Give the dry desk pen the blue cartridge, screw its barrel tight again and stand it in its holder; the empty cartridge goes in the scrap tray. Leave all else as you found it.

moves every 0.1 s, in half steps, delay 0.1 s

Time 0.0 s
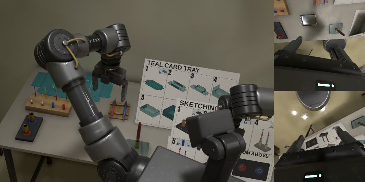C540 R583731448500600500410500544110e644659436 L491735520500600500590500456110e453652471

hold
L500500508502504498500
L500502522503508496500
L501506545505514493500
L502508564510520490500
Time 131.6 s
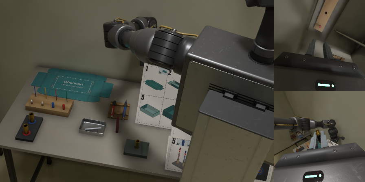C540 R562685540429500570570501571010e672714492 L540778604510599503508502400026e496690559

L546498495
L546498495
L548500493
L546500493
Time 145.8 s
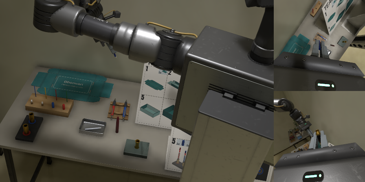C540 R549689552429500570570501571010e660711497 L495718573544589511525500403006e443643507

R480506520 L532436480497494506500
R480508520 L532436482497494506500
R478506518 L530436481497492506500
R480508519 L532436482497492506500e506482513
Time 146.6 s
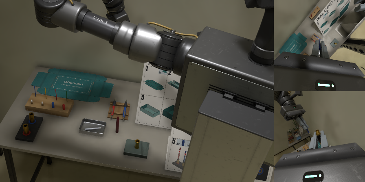C540 R541692560429500570570501571010e651709499 L507693565534593512535500406006e445637511

R488506510 L534442482497492506500e516460523
R493502503 L534440482497492506500e518436510
L536440483497492506500e524404494
L545448488496490509500
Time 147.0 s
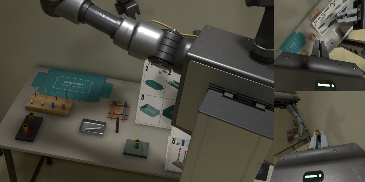C540 R538693562429500570570501571010e649709500 L513681562529595513540500408006e449625514

L554458494494488511500
L562470498491484513500
R502500502 L565472500491484513500
L567472499493482515500
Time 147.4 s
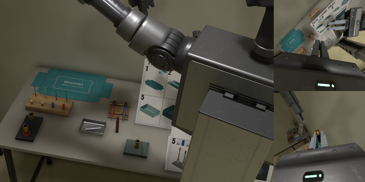C540 R538693562429500570570501571010e649708499 L524673561520597511549500413006e461603518

L570474497493484513500
L569482493494486511500
L565494490497490507500
L553504490
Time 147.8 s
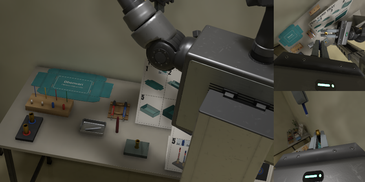C540 R539692562429500570570501571010e649708499 L539669560509599508558501419006e478587523

L538510491
L519506496
hold
hold
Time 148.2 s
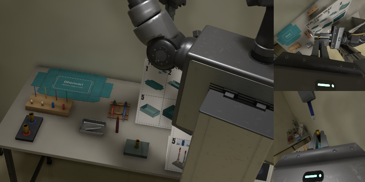C540 R538692562429500570570501571010e650708499 L544671559509599508558501419006e482585525

hold
L502500500
B497500500
B489500501
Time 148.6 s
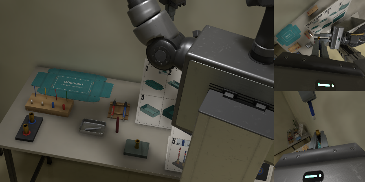C540 R538693562429500570570501571010e649708499 L544671559509599508558501419006e482585525

B476500501
B463500501
B453500500
B445500501
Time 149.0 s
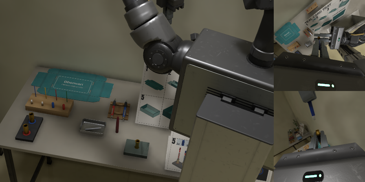C540 R533693553428500570570502572010e643708487 L539671549509599507559501419006e476585512

B439500501
B435500501
B434500501
B437500501
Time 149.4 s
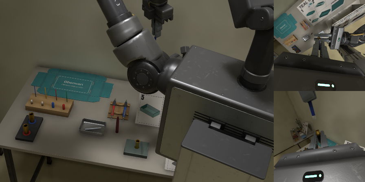C540 R520693525428500570570501572010e631708463 L525671522509599508559501419006e464585488

B442500501
B449500500
B459500500
B471500500
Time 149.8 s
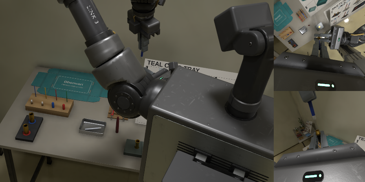C540 R511692506428500570570501572010e622708443 L516670502509599508559501419006e454585468

B483500500
hold
hold
hold
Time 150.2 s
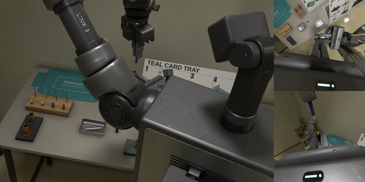C540 R508692501428500570570501572010e620708439 L513671497509599508559501419006e452585464

hold
hold
hold
hold
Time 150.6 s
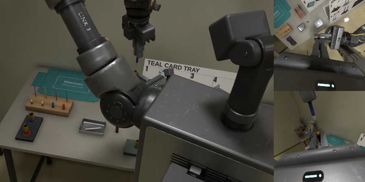C540 R508692501428500570570501572010e620708439 L514671498509599508559501419006e452585464

hold
hold
R500504500 L500504500
R500512498e500512500 L500512498e500512500
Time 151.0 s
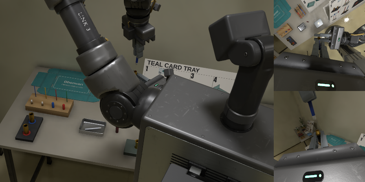C540 R508693502428500570570501572010e620708439 L514671498509599508559501419006e452585464

R500522498e500524500 L500522498e500524500
R502534500e500536500 L500532500e500536498
R502540502e500542500 L500540500e500542500
R500552500e500548498 L500552500e500548502
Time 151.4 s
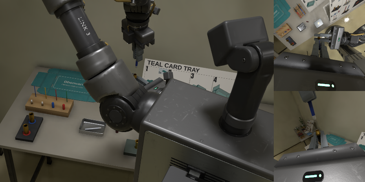C540 R508698501428500570570501572010e620714439 L514676498509599508559501419006e452591464

R500556500e500550498 L500556500e501550506
R500554498e500550498 L500554500e501548504
R500548500e500546500 L500548498e500546502
R500542500e500544500 L502542498e500544498
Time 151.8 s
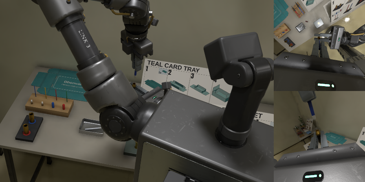C540 R508708501428500570570501572010e620724439 L514687498509599508559501419006e452601465

R500542500e500544502 L502542498e500546500
R500544498e500546500 L500546500e500546500
R500544498e500544500 L500544500e500544500
R500546500e500546500 L500546500e500544500
